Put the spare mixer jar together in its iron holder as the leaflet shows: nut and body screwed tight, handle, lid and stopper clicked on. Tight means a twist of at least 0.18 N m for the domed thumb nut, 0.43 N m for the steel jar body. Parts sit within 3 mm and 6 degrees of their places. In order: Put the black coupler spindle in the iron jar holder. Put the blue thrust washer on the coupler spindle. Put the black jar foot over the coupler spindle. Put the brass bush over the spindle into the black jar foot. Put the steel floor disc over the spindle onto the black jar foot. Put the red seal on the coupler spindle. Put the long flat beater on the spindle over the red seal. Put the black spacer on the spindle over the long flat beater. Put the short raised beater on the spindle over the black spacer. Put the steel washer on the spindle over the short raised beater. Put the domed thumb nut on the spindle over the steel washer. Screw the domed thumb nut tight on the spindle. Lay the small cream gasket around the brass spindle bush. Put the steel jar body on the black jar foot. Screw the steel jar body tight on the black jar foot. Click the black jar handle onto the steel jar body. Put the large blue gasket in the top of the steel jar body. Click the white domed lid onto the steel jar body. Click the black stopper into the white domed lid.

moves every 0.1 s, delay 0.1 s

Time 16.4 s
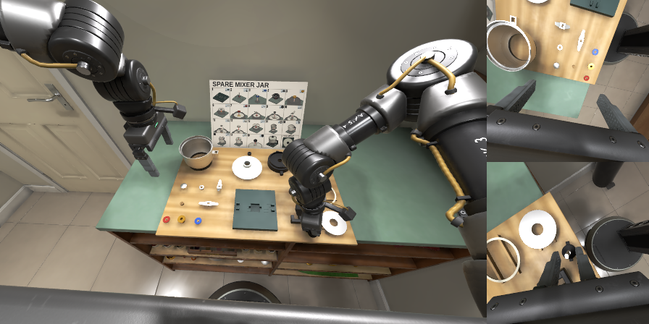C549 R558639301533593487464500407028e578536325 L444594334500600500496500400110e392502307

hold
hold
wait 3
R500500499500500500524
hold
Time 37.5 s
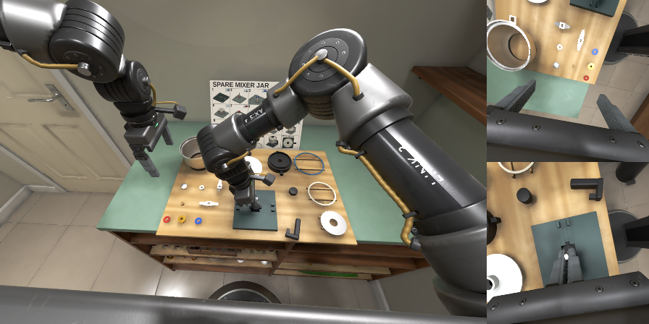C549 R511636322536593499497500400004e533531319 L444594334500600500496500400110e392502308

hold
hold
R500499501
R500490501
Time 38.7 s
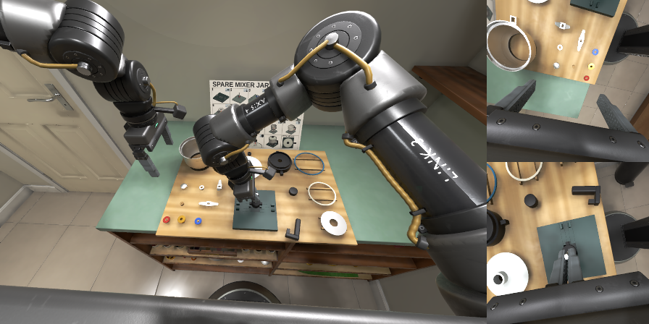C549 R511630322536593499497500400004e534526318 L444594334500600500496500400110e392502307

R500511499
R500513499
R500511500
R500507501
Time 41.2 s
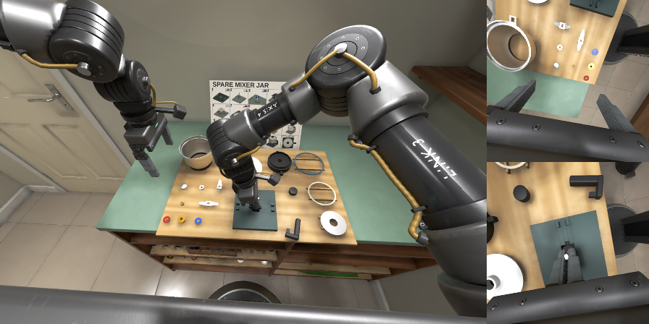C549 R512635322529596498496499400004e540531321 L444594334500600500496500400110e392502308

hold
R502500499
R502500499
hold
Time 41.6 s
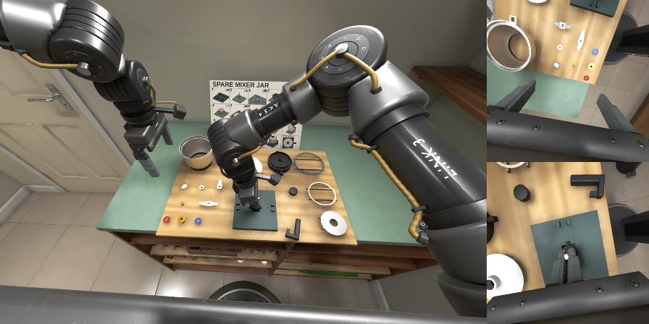C549 R512636322528596499496500400004e541531321 L444594334500600500496500400110e392502307

R502501500500500498500
R501501499500500496500e488499496
R500501499500500495500
R500501499500500495500
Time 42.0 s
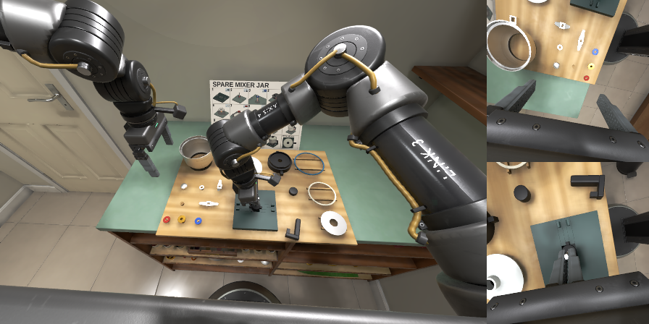C549 R512636322530596499496500400004e539530321 L444594334500600500496500400110e392502307

R500502500500500495500
R500502500
R500502500500500498500
hold
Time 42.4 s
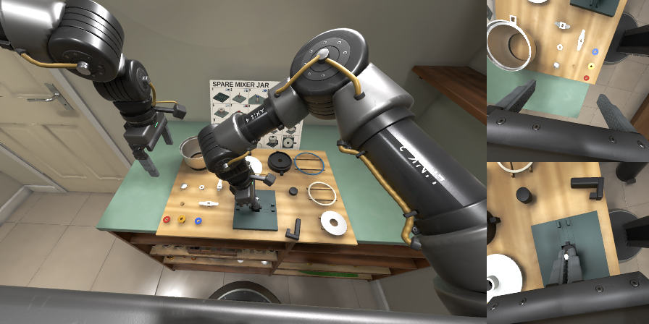C549 R512636322535594499496500400004e534531319 L444594334500600500496500400110e392502307

hold
hold
R501502500
R501503500
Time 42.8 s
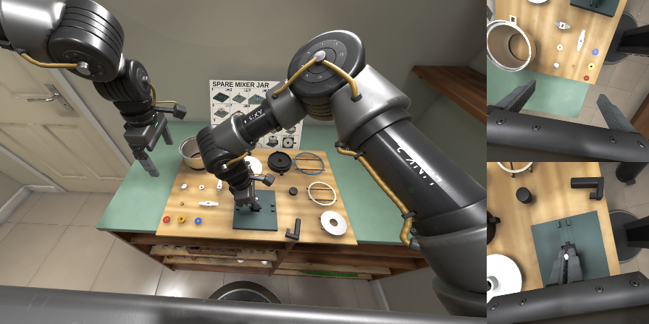C549 R512637322536593499496500400004e533532319 L444594334500600500496500400110e392502307

R501503500
R501502500
hold
hold
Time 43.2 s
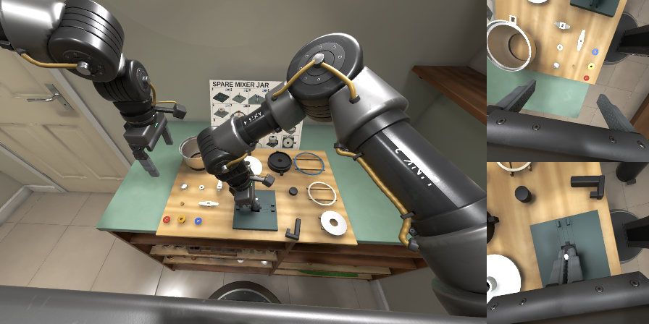C549 R512638322536593499496500400004e533532319 L444594334500600500496500400110e392502307

hold
R500501499500500499514
R500501499500500499512
hold
hold
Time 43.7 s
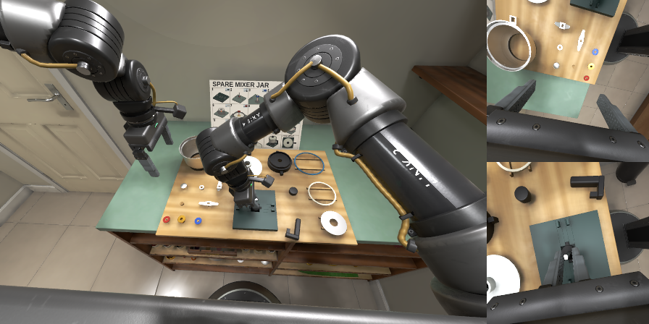C549 R512638322537593499496500400016e532533319 L444594334500600500496500400110e392502307

R500493500
R500482500
R506472503500500501500
R516467508499500503500
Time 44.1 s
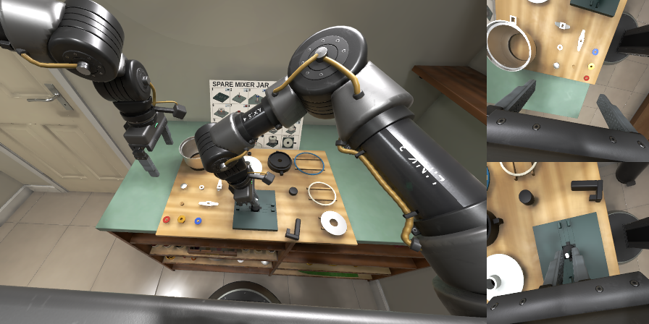C549 R512633322536593499496500400016e533530319 L444594334500600500496500400110e392502307

R530469516500500505500 L503504496500500500460
R543476524500500507500e559474505 L508511491500500500460
R553483530500501509500e568478503 L514520485500500501460
R556488531500501510500 L518528480500500501460
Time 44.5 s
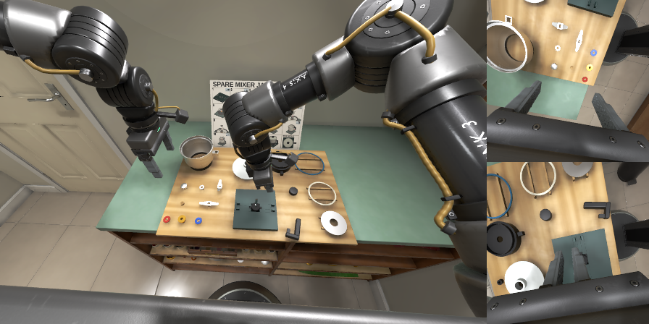C549 R528621332527596499496500400016e558517320 L447598331500600500496500400077e394504310

R556491530500500510500 L521536475500500500463
R555492530500500509500 L522541472
R555495531501500509500e567506490 L522545470e530526527
R556497532501500509500e565512488 L521547471e535530527
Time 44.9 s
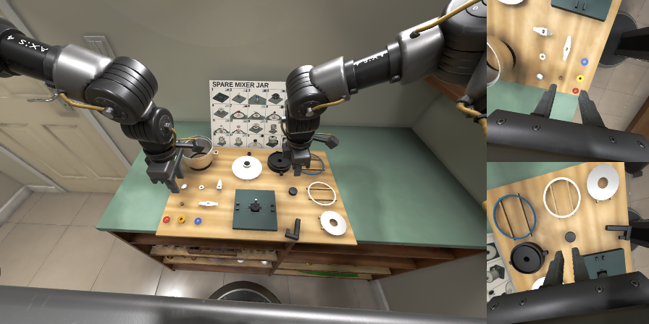C549 R548618342515599499496500400016e580515319 L454612321500600500496500400040e400510317

R554500530501501509500e555514488 L520546475e533534525
R547502526500501508500e545518489 L516541481
R535505519500500506500e532518492 L509533488
R523507513501500503500 L503525493
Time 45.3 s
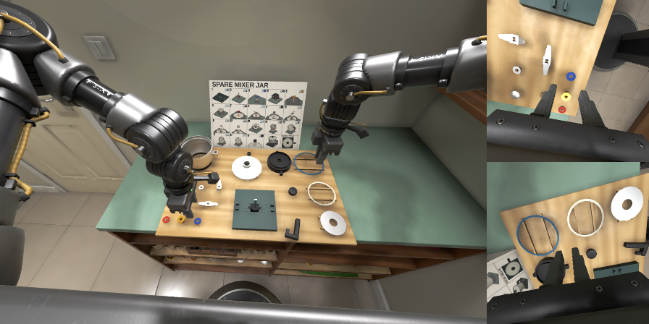C549 R569618354502600499495499400016e602521314 L461631312499600500496500400040e413524327

R512506508501500502500 L501515497
R505503503 L499506498
hold
L500500500
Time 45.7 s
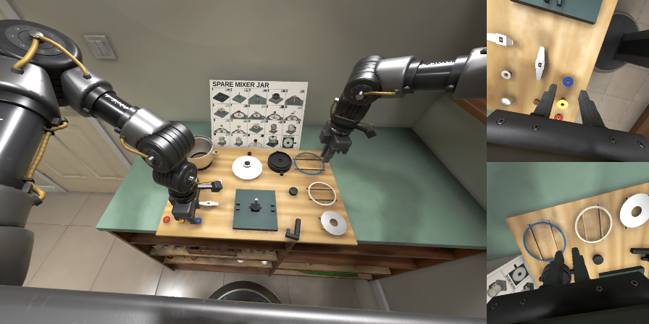C549 R574620357500600500496500400016e609525313 L462636311500600500496500400040e416530330

hold
L500502500
L499511500
L499521500
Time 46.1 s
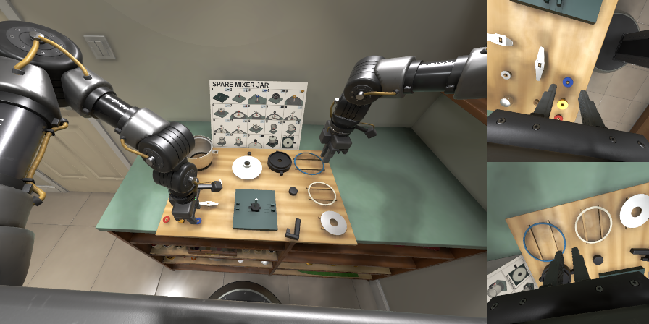C549 R574620357500600500495500400016e609525313 L462637311500600500496500400040e416531330

L500525500
L500524500
L500518500
L500511499
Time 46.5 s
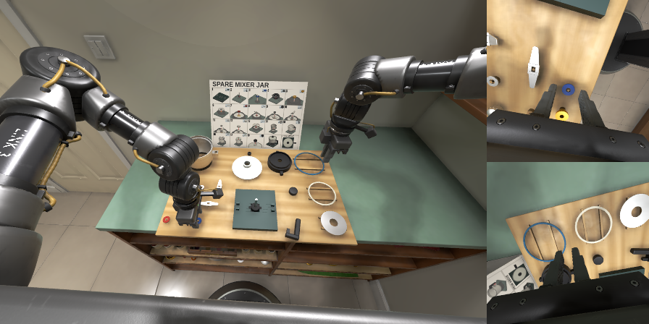C549 R574620357500600500495500400016e609525312 L462646311500600499496499400040e417540331

hold
L500501500
hold
L500500500500500500460
hold
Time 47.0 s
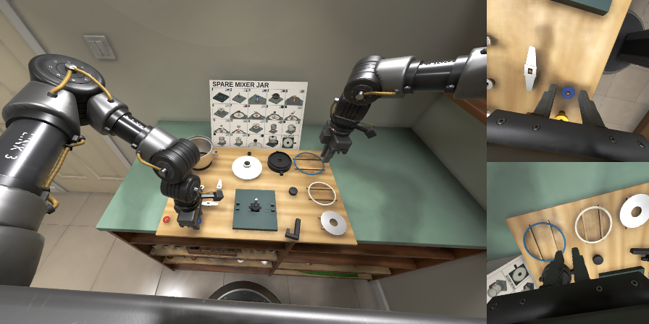C549 R574620357500600500495500400016e609525313 L462648311500600500496500400040e417543332

hold
hold
hold
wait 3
L501490500
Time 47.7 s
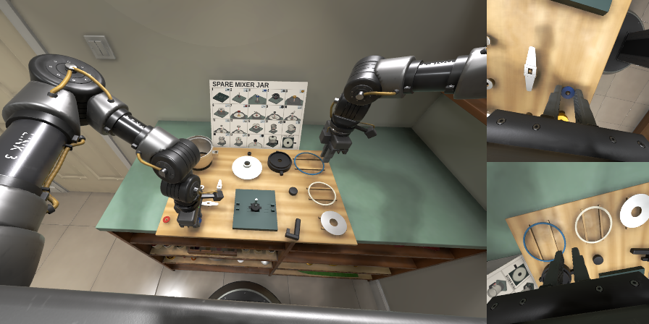C549 R574620357500600500495500400016e609525313 L462648311500600500496500400023e417543332

L503480500
L513472503e513471498
L524470505
L538470509
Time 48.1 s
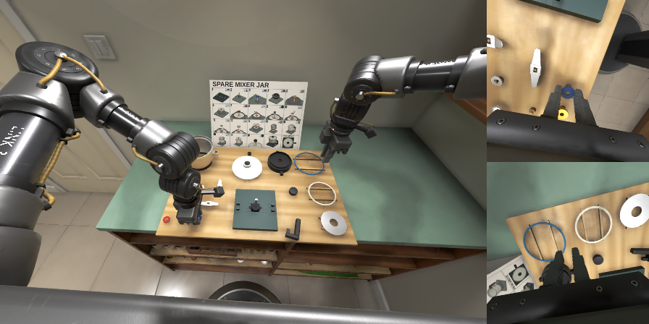C549 R574620357500600500495500400016e609525313 L464641311500600500496500400023e419536331

L547474510
L552477512
L554480512e545484496
L554484513e544487495
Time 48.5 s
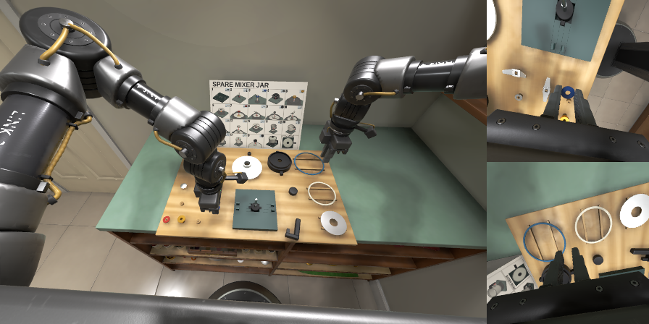C549 R574620357500600500495500400016e608525313 L482630315499600500496500400023e434526331

L552487512
L546492510
L539496509
L527501507
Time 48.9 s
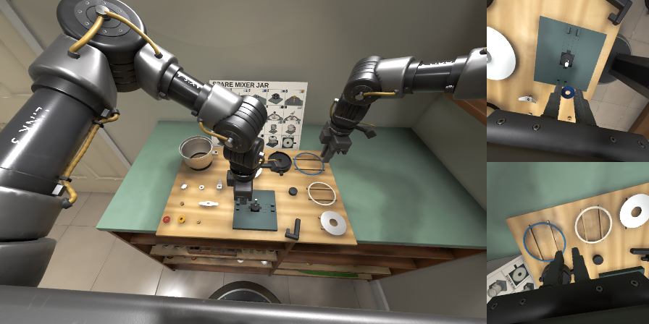C549 R574621357500600500495500400016e608525313 L505625321499600499496499400023e455524328

L517505504
L508505502
hold
hold
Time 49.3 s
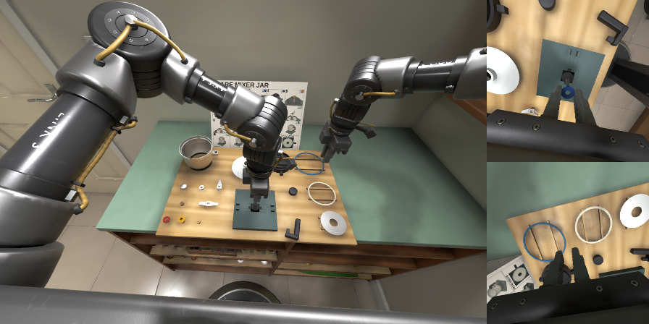C549 R574621357500600500495500400016e608525313 L512626322500600500496500400023e459525328

hold
L499506499
L499512499
L499513500
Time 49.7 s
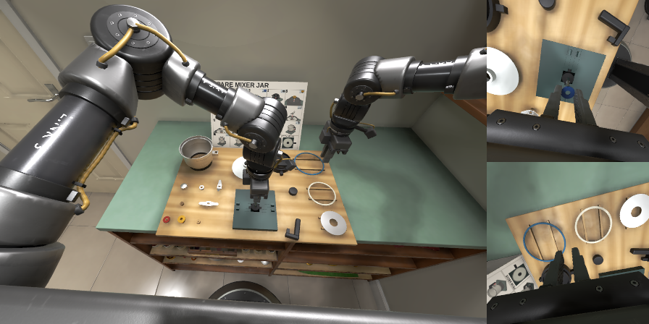C549 R574620357500600500495500400016e609525313 L511628322500600500496500400023e459526328

L500510500
L500508500
L500507500
L500511500e504506500
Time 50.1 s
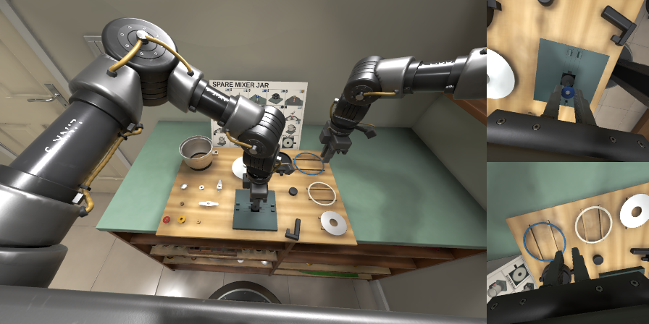C549 R574621357500600500495500400016e609525313 L511632322500600500496500400023e460530329

L500518500e505510501
L500522500
L499522500
L499518499
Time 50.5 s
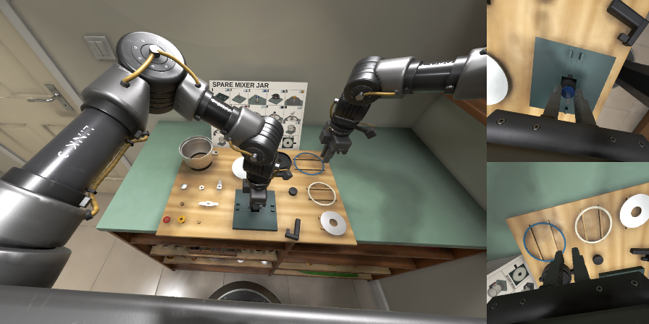C549 R574621357500600500495500400016e608525313 L511640322500600500496500400023e461534329

L500512500
hold
L500501500
hold
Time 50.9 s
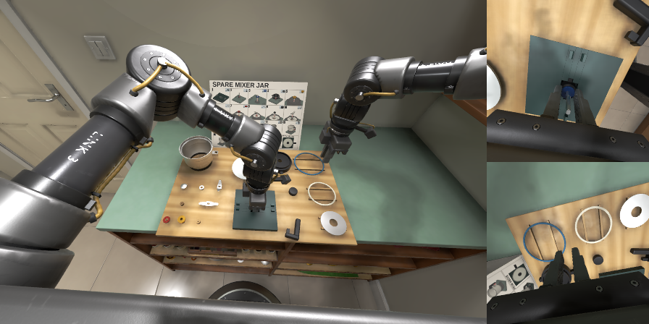C549 R574621357500600500495500400016e609525313 L511644322500600500496500400023e462539330

hold
L500500500500500500515
L500500500500500500511
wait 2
L500493499
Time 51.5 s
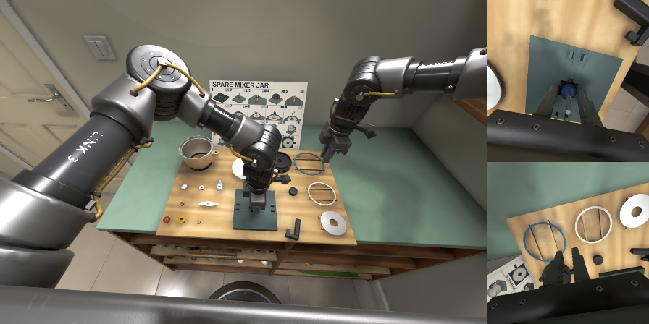C549 R574621357500600500495500400016e609525313 L511644322500600500496500400034e462539330

L500482499
L499471500
L499465500
L490463500e486469496
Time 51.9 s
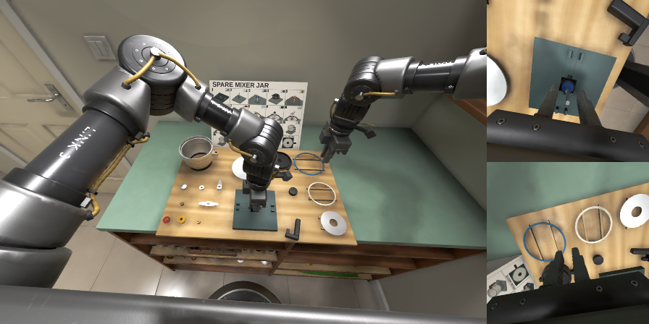C549 R574621357500600500495500400016e609525313 L511638322500600500496500400034e461534329

L474466501
R494501503500503500540 L457471502
R484503508500509500540 L443478503
R473505515500515500540 L437484503e440483498
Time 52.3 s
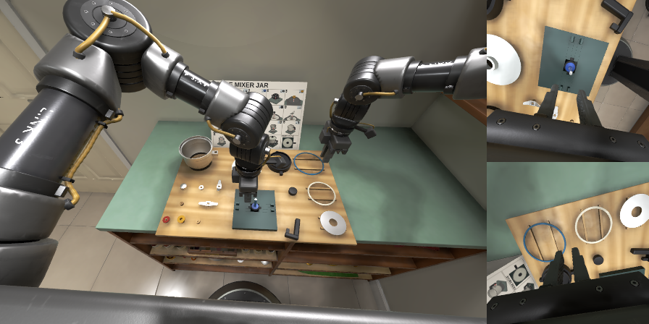C549 R573621357499600500494500400016e607525313 L501623323500600500496500400034e448522329

R464508521500521500540 L435489503e439486494
R457511525501526500540 L435492503e437490491
R453513527501529500540 L436495503e437495488
R453514527501528500540 L440498502e442499486
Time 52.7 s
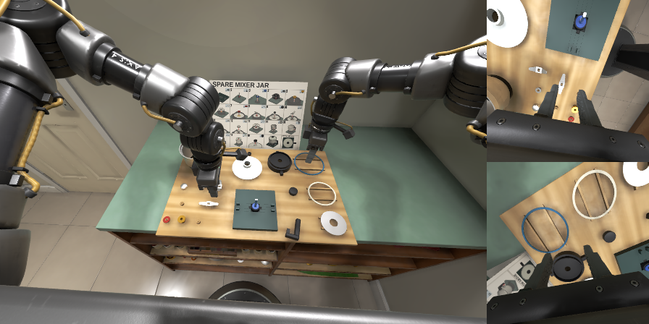C549 R560624365500600500466500406063e595530320 L476618324500600500496500400034e423516326

R458515524501525500532 L447502502e449502485
R468514518501519500500 L459505501
R479513513501513500500 L473507501
R490509507501507500500 L486506501
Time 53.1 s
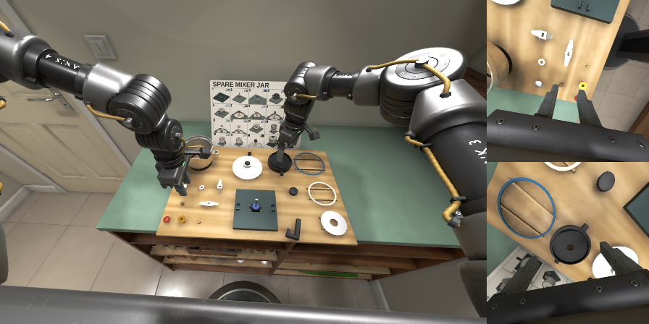C549 R543630375500600501435500424110e576539326 L454618325500600500496500400034e402517320

R497505503
hold
L501500499
hold
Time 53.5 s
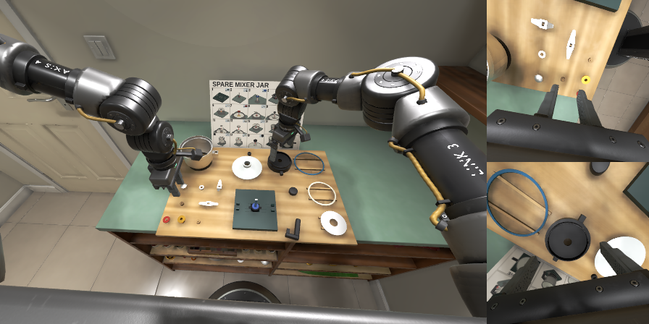C549 R540632377500600501431501428110e570542326 L450620325500600500496500400034e398518320

hold
hold
R501511499501500501500
R502521499
